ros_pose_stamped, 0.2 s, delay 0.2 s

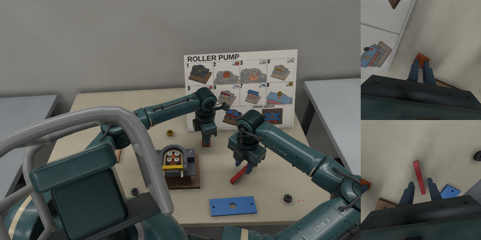R 447 -196 51, 1 1 -100, -53 -85 -1, 34. L 559 -43 21, 0 0 -100, -86 -51 0, 12. Base. Camera -113 -195 814, 67 25 -70, 27 -96 -7
right_pose: {position: {x: 0.4468, y: -0.1961, z: 0.0508}, orientation: {x: -0.962, y: 0.273, z: -0.002, w: 0.004}}
right_gripper: {position: 0.0338}
left_pose: {position: {x: 0.5587, y: -0.0429, z: 0.0212}, orientation: {x: -0.870, y: 0.493, z: 0.000, w: 0.001}}
left_gripper: {position: 0.0120}
base: {forward: 0.0000, left: 0.0000, turn_left: 0.000}

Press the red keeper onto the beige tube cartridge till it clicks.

right_pose: {position: {x: 0.4476, y: -0.1942, z: 0.0248}, orientation: {x: -0.961, y: 0.277, z: -0.002, w: 0.004}}
right_gripper: {position: 0.0000}
left_pose: {position: {x: 0.5480, y: -0.0381, z: 0.0880}, orientation: {x: -0.870, y: 0.493, z: 0.000, w: 0.001}}
left_gripper: {position: 0.0005}
base: {forward: 0.0000, left: -0.0001, turn_left: 0.000}
